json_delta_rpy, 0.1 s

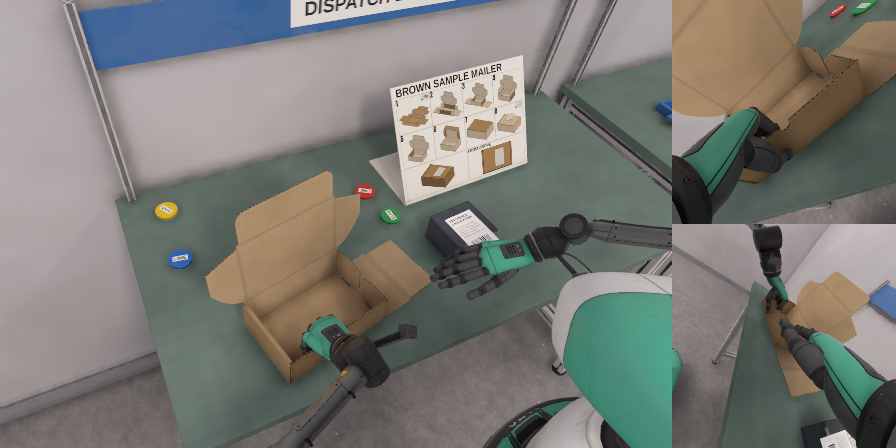R 362 -242 987, 12 24 -96, 42 86 27, 29, tips 60 100 77, 24 139 102, 4 148 108, -17 133 108, -41 105 100. L 437 59 913, 11 -1 -99, -99 5 -11, 0, tips 15 -41 123, 20 -53 126, 4 -52 124, -12 -50 122, -28 -49 109. Base. Camera 53 371 1834, 53 -41 -74, -55 -83 7

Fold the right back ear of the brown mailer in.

{"right": {"index": {"index_x": -0.2, "index_y": 1.4, "index_z": -0.9}, "middle": {"middle_x": -0.3, "middle_y": 1.2, "middle_z": -1.1}, "little": {"little_x": 2.6, "little_y": 3.3, "little_z": -2.8}}}
